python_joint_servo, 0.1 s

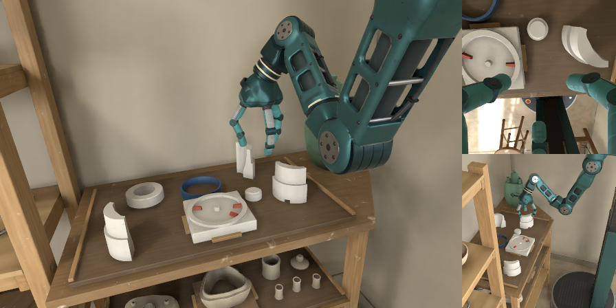R joints 3 16 119 34 -107 141, 461 40 204, 0 0 -100, -59 -81 0, 72, tips 0 -44 153, 38 22 153, -38 22 153. Torso joints 780. Base. Camera -152 316 449, 88 -28 -38, -33 -94 -5
arm.servo_j([0.049, 0.279, 2.073, 0.594, -1.863, 2.466])
arm.gripper.move(0.072)
arm.move_thumb(0.000, -0.044, 0.153)
arm.move_index(0.038, 0.022, 0.153)
arm.move_middle(-0.038, 0.022, 0.153)
torso.move(0.780)
base.move(0.000, 0.000, 0.000)

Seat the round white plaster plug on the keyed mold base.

arm.servo_j([0.049, 0.273, 2.090, 0.596, -1.870, 2.470])
arm.move_thumb(0.000, -0.045, 0.153)
arm.move_index(0.039, 0.022, 0.153)
arm.move_middle(-0.039, 0.022, 0.153)
base.move(0.047, 0.000, 0.001)
